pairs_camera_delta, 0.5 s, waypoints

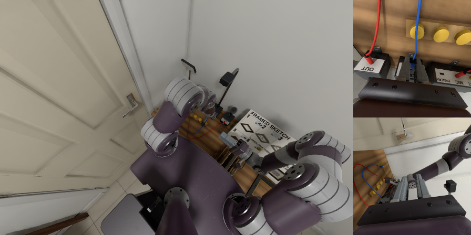R 243 98 688, -74 -61 30, 0 -44 -90, 24. L 258 -17 989, 30 12 95, -73 -61 31, 16. Base. Camera 931, 0 -44 -90

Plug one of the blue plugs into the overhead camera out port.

R: position x=+0 y=+0 z=+0 | L: position x=+2 y=-2 z=+0 grip=-16 | base forward=+0 left=+0 turn_left=+0.0
